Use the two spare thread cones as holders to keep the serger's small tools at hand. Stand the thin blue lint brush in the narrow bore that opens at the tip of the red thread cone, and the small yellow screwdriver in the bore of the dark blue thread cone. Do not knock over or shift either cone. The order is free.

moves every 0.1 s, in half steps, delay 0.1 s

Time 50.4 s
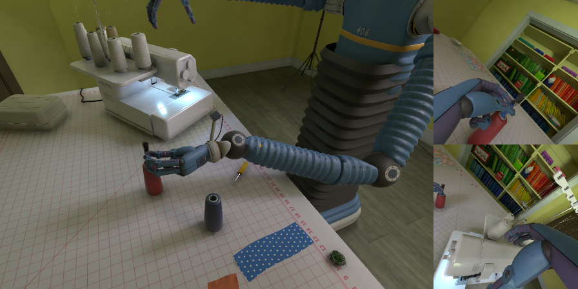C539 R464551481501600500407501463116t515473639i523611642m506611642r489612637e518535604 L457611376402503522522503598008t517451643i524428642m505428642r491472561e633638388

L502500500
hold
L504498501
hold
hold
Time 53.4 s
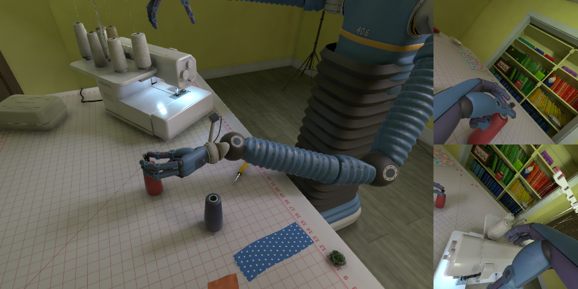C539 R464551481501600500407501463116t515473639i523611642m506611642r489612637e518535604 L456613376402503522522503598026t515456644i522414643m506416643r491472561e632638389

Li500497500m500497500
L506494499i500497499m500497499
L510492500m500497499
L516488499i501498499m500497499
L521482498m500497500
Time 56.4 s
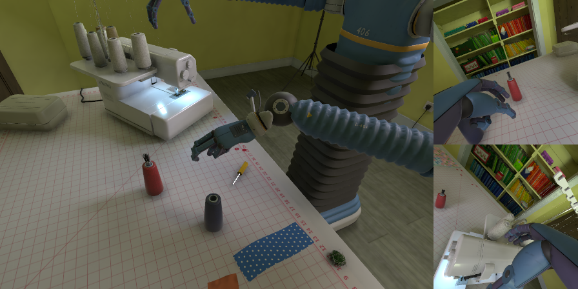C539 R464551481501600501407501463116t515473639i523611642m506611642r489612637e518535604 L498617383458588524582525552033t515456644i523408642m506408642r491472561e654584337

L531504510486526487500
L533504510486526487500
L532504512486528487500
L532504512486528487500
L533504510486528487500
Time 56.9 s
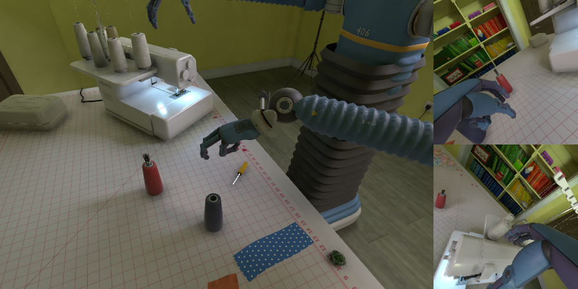C539 R464550481501600501407501463116t515473639i523611642m506611642r489612637e518535604 L506619386475595519594520528033t515456644i523408642m506408642r491472561e656576334

L532502512488530489500
L534502513488530489500e501476494
L534502513487530491500e501478494
L533506510489530492500e501484496
L530508512489530492500
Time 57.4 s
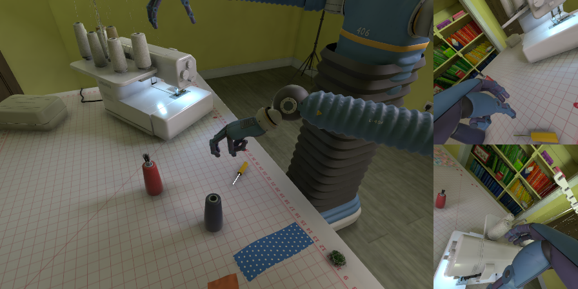C539 R464550481501600501407501463116t515473639i523611642m506611642r489612637e518535604 L515621388488599512599512499033t515456644i523408642m506408642r491472561e658570332

L528506512489530492500
L529506510491530494500
L531510510491532494500
L529516510491532496500
L527520509493530496500
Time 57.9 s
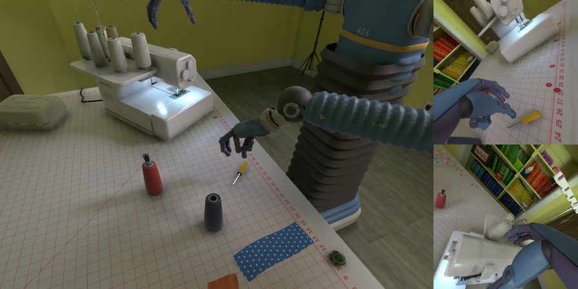C539 R464551481501600501407501463116t515473639i523611642m506611642r489612637e518535604 L523625390497600505595505471033t515456644i523408642m506408642r491472561e660567331

L523524507494524497500
L517524505496516497500
L511522504498508498500
L507516504
L506510503500502500500
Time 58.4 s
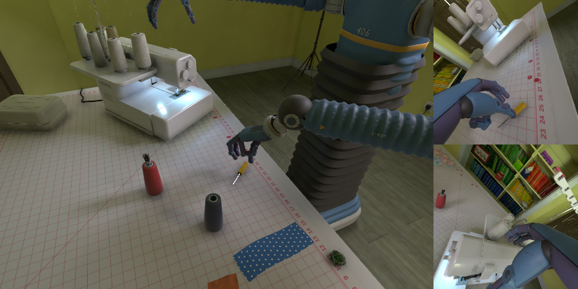C539 R464550481501600501407501463116t515473639i523611642m506611642r489612637e518535604 L528631391499600501588501453033t515456644i523408642m506408642r491472561e661569331

hold
hold
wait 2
L500496502
L499496504
L499496504
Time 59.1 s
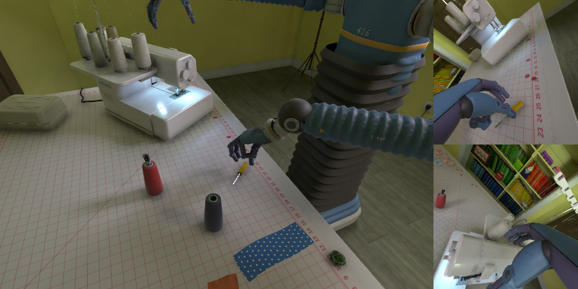C539 R464550481501600501407501463116t515473639i523611642m506611642r489612637e518535604 L529633391499600501588501452033t515456644i523408642m506408642r491472561e661569331

hold
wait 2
L502498502
L500502502
L500506502
L500508502e491500502
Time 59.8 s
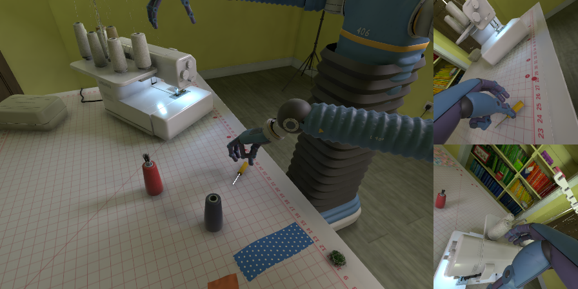C539 R464550481501600501407501463116t515473639i523611642m506611642r489612637e518535604 L528634391499600501588501452033t515456644i523408642m506408642r491472561e661570331

L501508504
L501508504
L501508504
L500508502
L498506502
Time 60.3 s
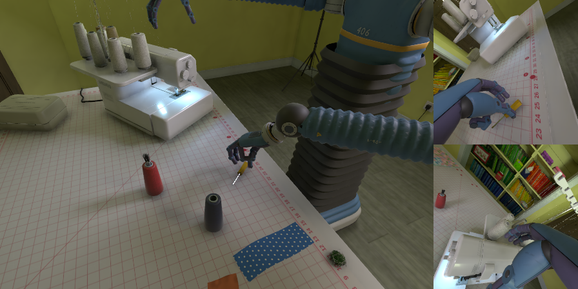C539 R464551481501600501407501463116t515473639i523611642m506611642r489612637e518535604 L528637391499600501588501452033t515456644i523408642m506408642r491472561e660570331

L497508504
L499508504
L501508504
L501506504
L501504504
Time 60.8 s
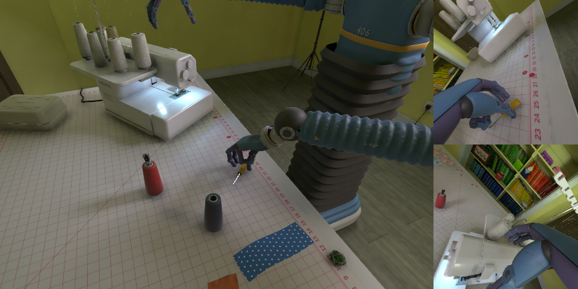C539 R464551481501600501407501463116t515473639i523611642m506611642r489612637e518535604 L528640391500600501588501452033t515456644i523408642m506408642r491472561e660571332

L502502502
L502500502
L502500502
L502500502
hold
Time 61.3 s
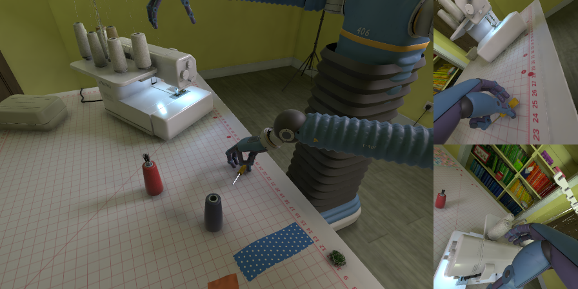C539 R464550481501600501407501463116t515473639i523611642m506611642r489612637e518535604 L528641391499600501588501452033t515456644i523408642m506408642r491472561e660572332

hold
L502498502
hold
L500500502
hold
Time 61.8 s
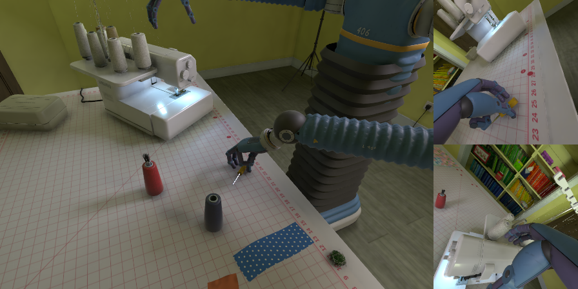C539 R464550481501600501407501463116t515473639i523611642m506611642r489611637e518535604 L528642391499600501588501452033t515456644i523408642m506408642r491472561e660572332

L502498500
L502498500t500497499
L500500502t500496499
L500500502t500496499
L502500502m501500500
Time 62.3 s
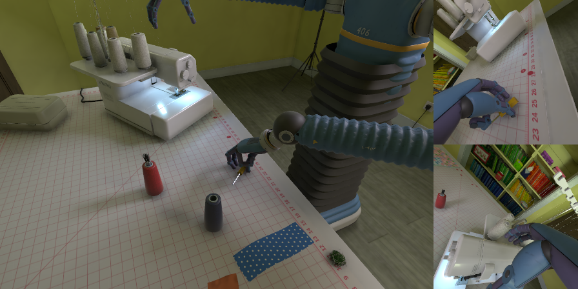C539 R464550481501600501407501463116t515473639i523611642m506611642r489612637e518535604 L527643391499600501588501452030t515454643i523408642m506408642r491472561e660573332

L502496502m501499501
Lt500501500
Lt500503501m501499501
Lt500504501m500498500
hold
Lm499498499
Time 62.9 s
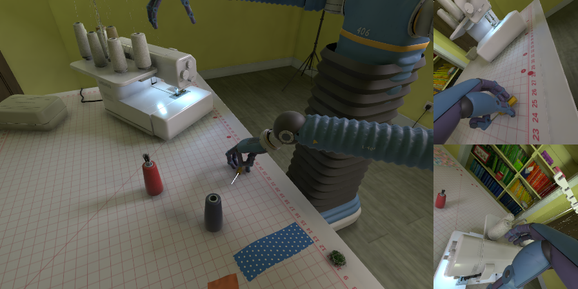C539 R464551481501600501407501463116t515473639i523611642m506611642r489612637e518535604 L527642391499600501588501452032t516455643i523408642m507407642r491472561e660573332

Lt500497499i500504500m499504499
Li501505500m500505500
Lt501494499i501505500
Lt501493499i500505500m500504501
Lt502493499i500504500m500504500
Lt501498500i500504500
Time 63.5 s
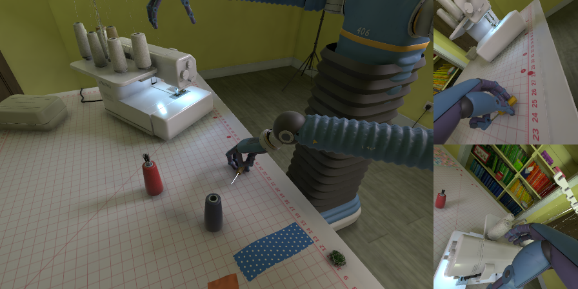C539 R464550481501600501407501463116t515473639i523611642m506611642r489612637e518535604 L527642391499600501588501452021t516449642i524414642m506411642r491472561e660573332

Li500504500
Lt499503501m500501500
hold
Lt499500500
Lt501497499i500502500
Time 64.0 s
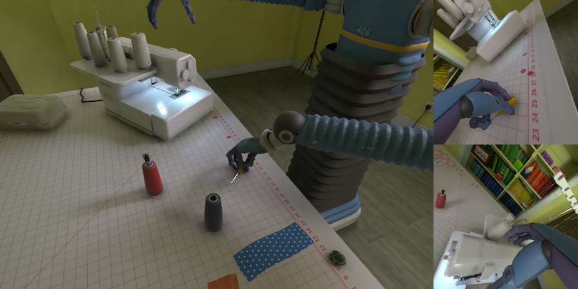C539 R464550481501600501407501463116t515473639i523611642m506611642r489612637e518535604 L527642391499600501588501452018t516449643i524418642m506415642r491472561e660573332

Lt501496499
Li500503500
Lt501496499
hold
hold
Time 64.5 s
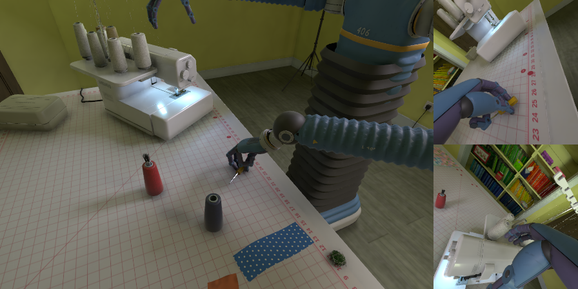C539 R464550481501600501407501463116t515473639i523611642m506611642r489612637e518535604 L527642391499600501588501452016t517448642i524418642m506415642r491472561e660573332

hold
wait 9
Lt500502501i498504500m500503500
Lt500503501
Lm500503500
Lt501498500m500503501
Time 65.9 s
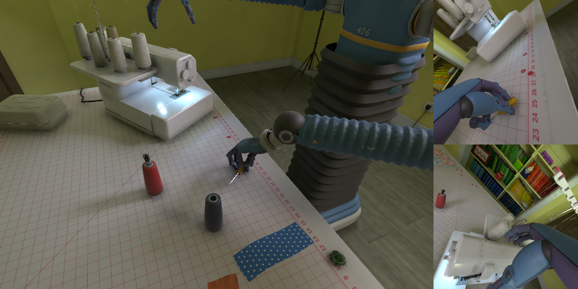C539 R464550481501600501407501463116t515473639i523611642m506611642r489612637e518535604 L527642391499600501588501452016t516450643i523420642m506417642r491472561e660573332

Lt501496499i499503500m500503500
Lm500504500
hold
Lm500504500
Lm500504499
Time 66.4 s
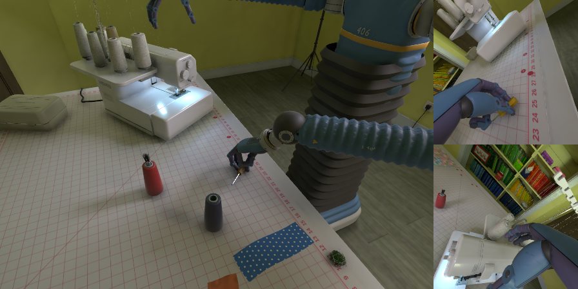C539 R464550481501600501407501463116t515473639i523611642m506611642r489611637e518535604 L527642391499600501588501452015t517451643i522421642m506421642r491472561e660573332

Li499503500m500505499
hold
hold
Li499503500m501505499
L502496500
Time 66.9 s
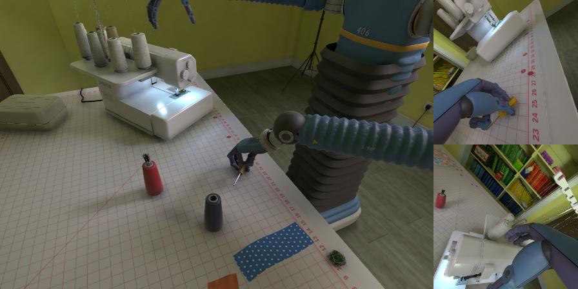C539 R464550481501600501407501463116t515473639i523611642m506611642r489612637e518535604 L527642391499600501588501452014t517451643i522421643m506422642r491472561e660573332

L502494500
hold
L500492502t500496499m499502500
L502488502t500494499i499503500m499504500
L502488502t500495499m498504500
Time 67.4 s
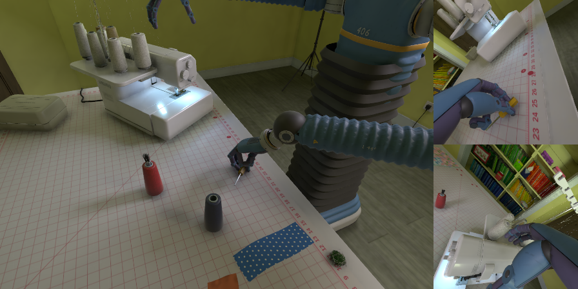C539 R464551481501600501407501463116t515473639i523611642m506611642r489612637e518535604 L527642391500600501588501452014t517452643i521422643m506423642r491472561e660572332

L501488504m499505499
L501486504t500496499
L503484505i499504500m501504499
L504486503
L502486502
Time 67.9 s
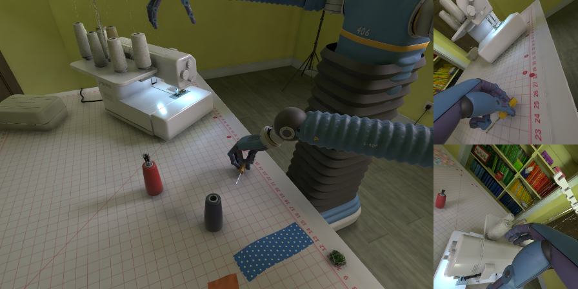C539 R464550481501600501407501463116t515473639i523611642m506611642r489612637e518535604 L527639391499600501588501452014t517453643i520422643m505424643r491472561e660572332

L502486502
L502488502
L500488502
L500488502
L502490502
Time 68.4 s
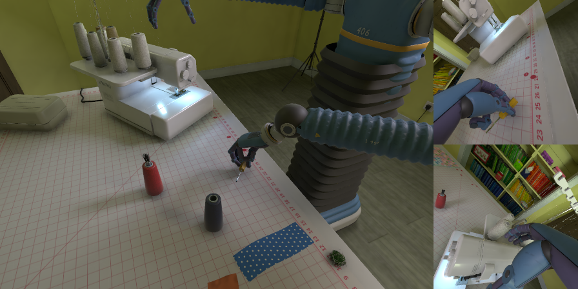C539 R464550481501600501407501463116t515473639i523611642m506611642r489612637e518535604 L527637391499600501588501452014t517453643i519423643m505425643r491472561e660571332

L502490502
hold
hold
hold
L502492502500498500500
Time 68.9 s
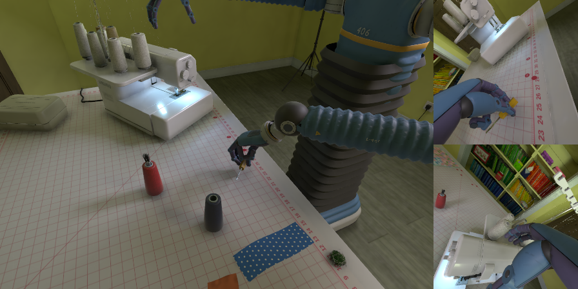C539 R464550481501600501407501463116t515473639i523611642m506611642r489612637e518535604 L527636391499600501588501452014t517453643i519423643m505425643r491472561e660570332

L502490500502496502500
L502486500506496503500
L502482498509494504500
L500476498511490506500
L501472496513488509500
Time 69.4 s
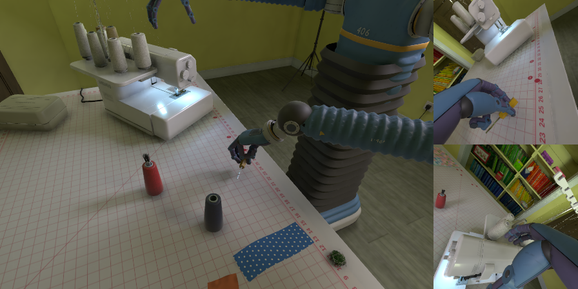C539 R464550481501600501407501463116t515473639i523611642m506611642r489611637e518535604 L527633391497600505590505456014t517453643i519423643m505425643r491472561e662570331

L503472496515488509500
L503472494515488509500
L500470492515488507500
L500470492515488507500
L500470492517488509500
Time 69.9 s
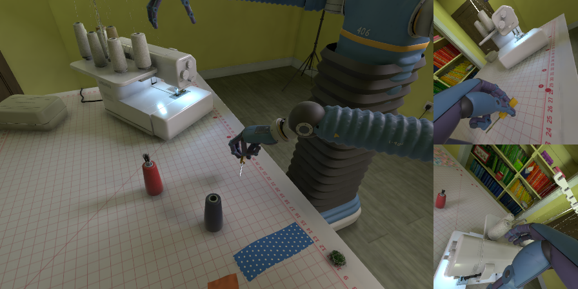C539 R464550481501600501407501463116t515473639i523611642m506611642r489611637e518535604 L527626390489598518593517468014t517453643i519423643m505425643r491472561e668570330

L500472490517486509500
L500472492515486509500
L497470493515488509500e511496498
L496470491515488507500
L496472489515488507500
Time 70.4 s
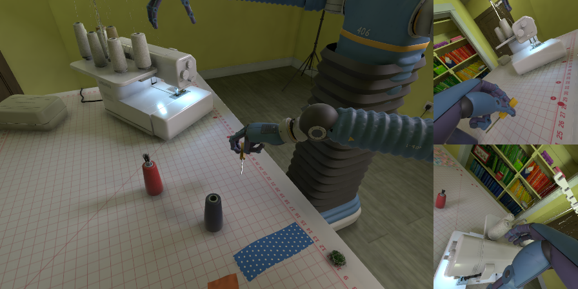C539 R464550481501600501407501463116t515473639i523611642m506611642r489611637e518535604 L526619387478593529594528482014t517453643i519423643m505425643r491472561e675569329

L496474487517488509500
L496474487517486509500
L495474485515486509500
L495472485515488509500
L495474485515488509500
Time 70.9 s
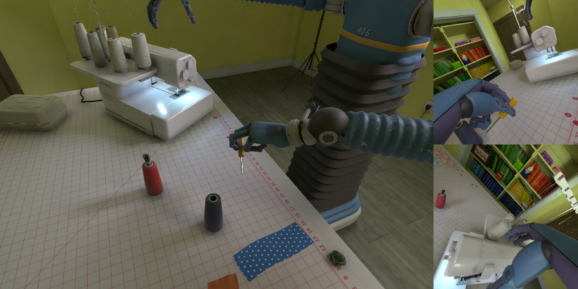C539 R464550481501600501407501463116t515473639i523611642m506611642r489612637e518535604 L523613383467586539593536498014t517453643i519423643m505425643r491472561e680569328

L492476486515486507500
L492476486515486507500
L493476484515488509500
L493478482517488509500
L493480482517486509500
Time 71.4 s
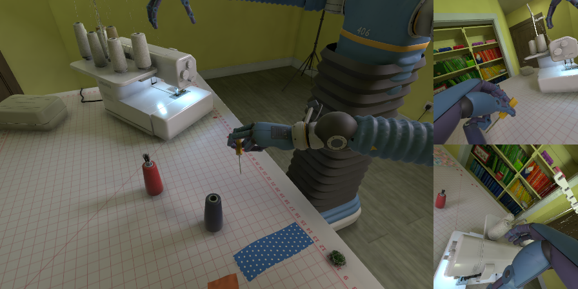C539 R464550481501600501407501463116t515473639i523611642m506611642r489612637e518535604 L521607379457577546590542514014t517453643i519423643m505425643r491472561e683570328

L491480482515486509500
L491482484515488509500
L491478484515488509500
L493480484515486507500
L493480484515486507500
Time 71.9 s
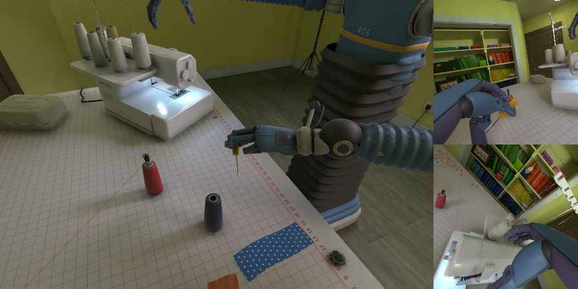C539 R464550481501600501407501463116t515473639i523611642m506611642r489611637e518535604 L518602374445567551584545531014t517453643i519423643m505425643r491472561e686573329

L493482484515486509500
L491482484515488509500
L491484486517488509500
L491484484517486509500
L491488484515486509500
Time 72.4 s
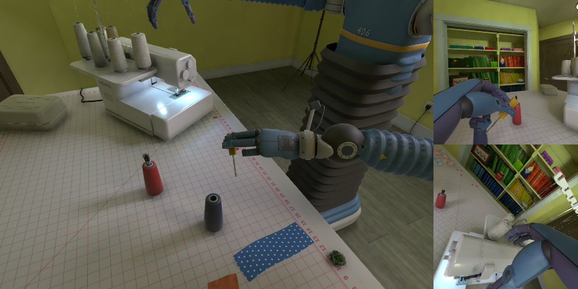C539 R464550481501600501407501463116t515473639i523611642m506611642r489611637e518535604 L515597369435555553576545547014t517453643i519423643m505425643r491472561e688584332

L491486484515486509500
L491488482515486509500
L491492482515486509500
L491492484515488509500
L491490484515488509500
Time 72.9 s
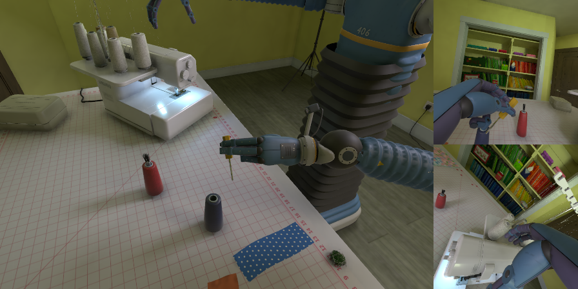C539 R464550481501600501407501463116t515473639i523611642m506611642r489611637e518535604 L511595363425542551566543562014t517453643i519423643m505425643r491472561e687603340

L491490484517486509500
L492492486517486509500
L492492488515486509500
L492492486515486509500
L491494486515488509500
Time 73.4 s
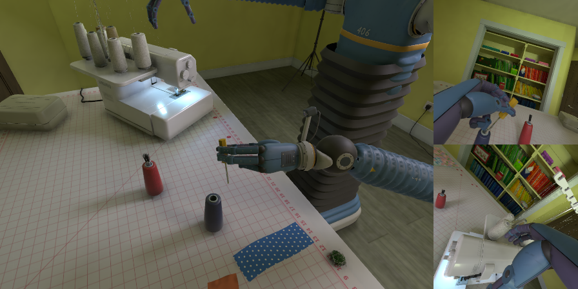C539 R464550481501600501407501463116t515473639i523611642m506611642r489612637e518535604 L508593358416529546555538575014t517453643i519423643m505425643r491472561e683621351

L491496484515488507500
L491496484515486507500e466556557
L492500486515486509500
L494500489515486509500
L492498488515486509500
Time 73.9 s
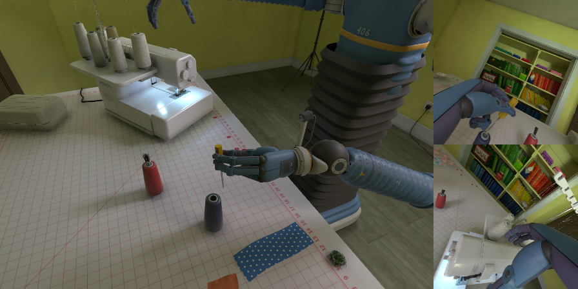C539 R464550481501600501407501463116t515473639i523611642m506611642r489612637e518535604 L506592353410516540543530585014t517453643i519423643m505425643r491472561e677636366

L492498488517486509500
L492502488517486509500
L492504488515486509500
L492502488515488507500
L494502491515488507500
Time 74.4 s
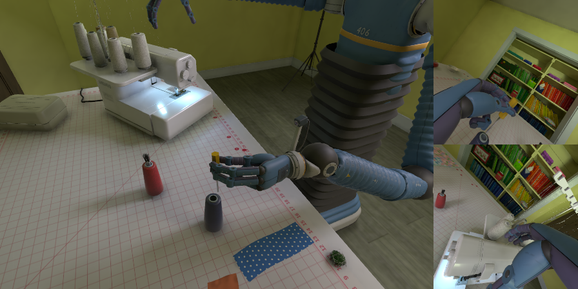C539 R464551481501600500407501463116t515473639i523611642m506611642r489612637e518535604 L503593349405504530530520593014t517453643i519423643m505425643r491472561e667649385

L497502493511488506500
L499502496509490506500
L499500496507494505500
L498500498504496503500
hold
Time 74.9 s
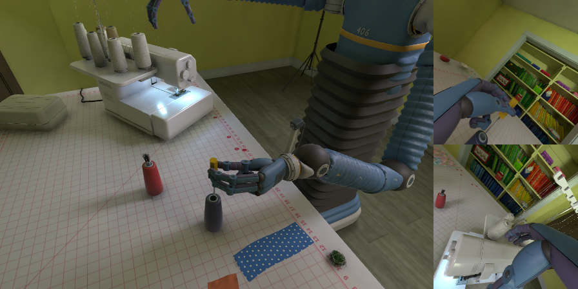C539 R464551481501600500407501463116t515473639i523611642m506611642r489611637e518535604 L501594347403497523522513597014t517453643i519423643m505425643r491472561e659655399

hold
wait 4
L504496499
hold
hold
hold
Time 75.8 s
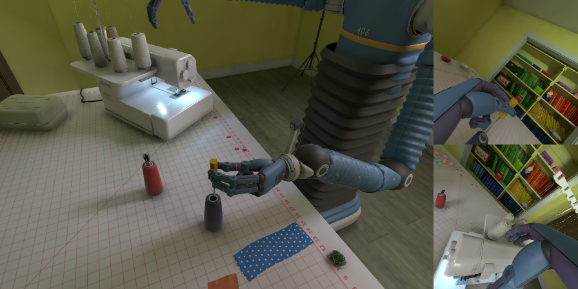C539 R464551481501600500407501463116t515473639i523611642m506611642r489612637e518535604 L502594346402497522522513597014t517453643i519423643m505425643r491472561e658656400

hold
L502500500
L502502502
L502504502
L500504500
L500504500
L502504500
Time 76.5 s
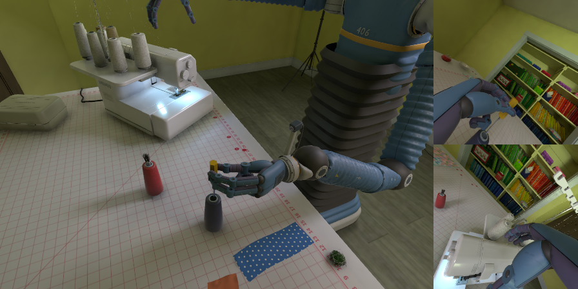C539 R464551481501600500407501463116t515473639i523611642m506611642r489612637e518535604 L501596346402497522522513597014t517453643i519423643m505425643r491472561e658656401

L502506500
L502506500
L502506500
L502508498
L502508498
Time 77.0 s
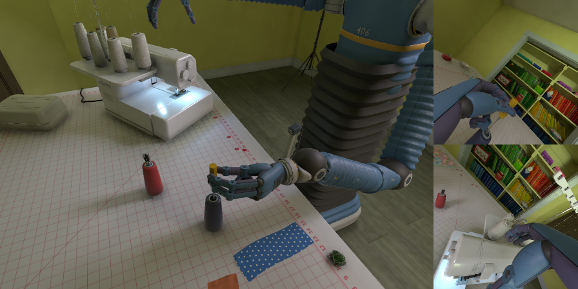C539 R464551481501600500407501463116t515473639i523611642m506611642r489612637e518535604 L501598346402497522522513597014t517453643i519423643m505425643r491472561e659656401

L502508500
L502508502
L504508503
L504506501
L504506501
